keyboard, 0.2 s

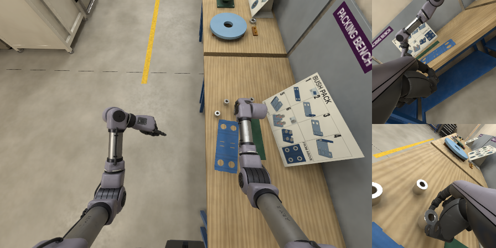R 320 793 402, 0 100 -1, 3 1 100, 15, tips 13 25 124, 22 66 125, 5 44 65, -12 41 57, -27 39 53. L -169 714 229, 17 98 -1, -98 17 3, 0, tips 33 -78 95, 26 -106 124, 5 -40 64, -11 -37 58, -27 -36 54. Base. Head 2 69. Camera 831, 0 93 36, 100 0 0

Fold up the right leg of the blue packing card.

R> a1 f5 x15
